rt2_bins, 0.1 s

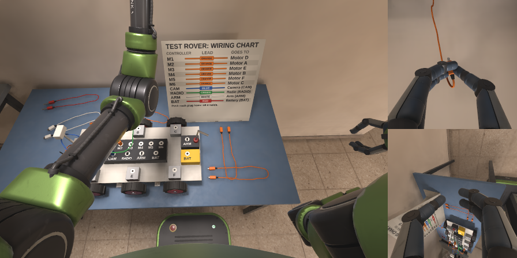R 375 -558 1086, 41 19 -89, -91 -4 -42, 24, tips 0 -22 145, 12 20 147, -12 20 146. L 802 208 1392, 72 22 -66, -7 97 25, 0, tips 0 10 145, 12 1 143, -12 -13 147. Base. Head -1 60. Camera 101 -4 1647, 50 -1 -87, -3 -100 0

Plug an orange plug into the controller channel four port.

0 128 128 128 128 128 128 206 128 128 128 128 128 128 128 128 128 124 129 107 128 129 124 255 128 128 128 128 128 128 128 128 128 128 128 128 128 128
